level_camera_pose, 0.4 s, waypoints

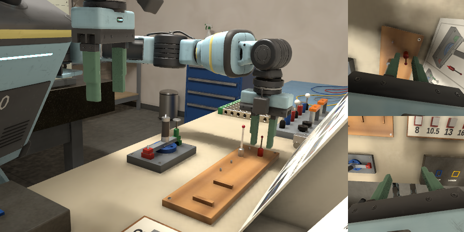R -104 98 513, 0 100 0, -31 0 -95, 70. L 223 258 745, 0 100 0, 83 0 -56, 29. Camera 310, 1 26 96, 100 -4 0
R474525378500600500469500405070 L556565436500600500583500444029

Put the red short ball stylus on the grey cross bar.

L556565436500600500583500444027
